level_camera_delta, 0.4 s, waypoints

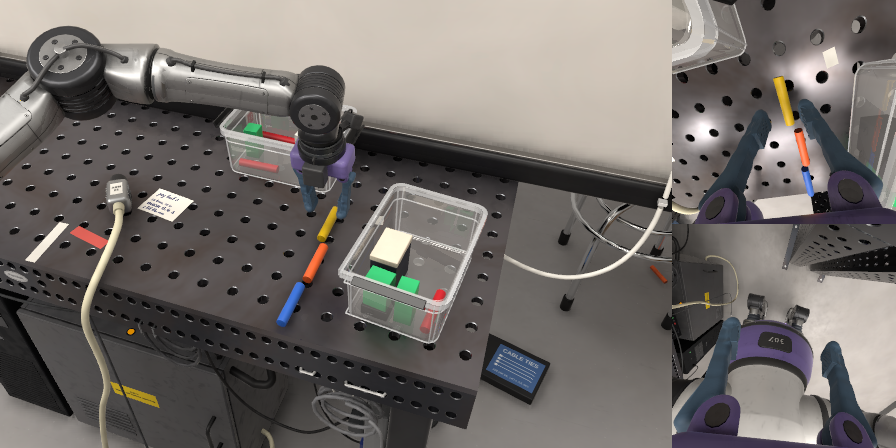R -378 460 151, 0 100 0, -33 0 -95, 100. L -15 634 727, 4 99 13, 95 0 -32, 36. Camera 1540, 0 68 73, 100 0 0

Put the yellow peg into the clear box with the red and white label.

R500500500 L503541507
